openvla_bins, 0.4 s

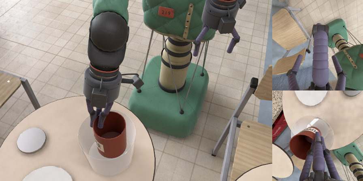R -98 79 643, -18 80 56, -85 -42 32, 8. L 214 -128 746, -1 63 78, -93 -30 23, 102. Camera 1436, 1 -63 -78

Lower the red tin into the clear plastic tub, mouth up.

129 145 150 128 128 128 0 128 128 128 128 128 128 255
